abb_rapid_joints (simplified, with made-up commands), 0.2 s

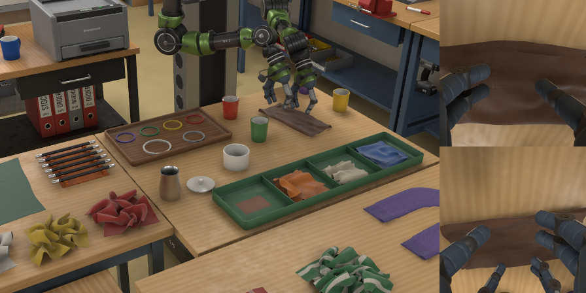R joints -42 -11 115 -21 -69 -143, 380 5 96, 0 6 -100, -99 -12 -1, 46, tips 0 -32 145, 12 31 147, -12 31 147. L joints -23 -23 115 -20 -57 -143, 366 125 40, 1 -6 -100, 99 12 0, 47, tips 0 32 146, 12 -31 147, -12 -31 147. Torso joints 706. Base. Camera 1861 -1159 1003, -73 46 -50, 52 85 1
T_ROB_R: MoveAbsJ [-41.7,-11.0,114.9,-20.8,-69.0,-142.6], v10, fine, tool0;
T_ROB_R: g_MoveTo 46.0;
T_ROB_R: Set_thumb [0.0,-32.4,145.5];
T_ROB_R: Set_index [11.5,30.7,146.5];
T_ROB_R: Set_middle [-11.5,30.7,146.7];
T_ROB_L: MoveAbsJ [-23.4,-23.0,115.1,-20.1,-56.6,-142.8], v10, fine, tool0;
T_ROB_L: g_MoveTo 46.5;
T_ROB_L: Set_thumb [0.0,32.3,145.6];
T_ROB_L: Set_index [11.5,-31.2,146.6];
T_ROB_L: Set_middle [-11.5,-31.4,146.8];
Set_torso [706.1];
Set_base [0.0,0.0,0.0];

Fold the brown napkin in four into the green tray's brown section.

T_ROB_R: MoveAbsJ [-45.2,-8.1,106.7,-21.6,-64.0,-139.5], v200, fine, tool0;
T_ROB_R: g_MoveTo 46.2;
T_ROB_R: Set_thumb [0.0,-32.9,145.5];
T_ROB_R: Set_index [11.5,30.8,146.4];
T_ROB_R: Set_middle [-11.5,30.8,146.6];
T_ROB_L: MoveAbsJ [-23.0,-23.3,114.8,-21.6,-57.0,-139.7], v30, fine, tool0;
T_ROB_L: g_MoveTo 46.8;
T_ROB_L: Set_thumb [0.0,32.6,145.6];
T_ROB_L: Set_index [11.5,-31.1,147.0];
T_ROB_L: Set_middle [-11.5,-31.6,146.8];
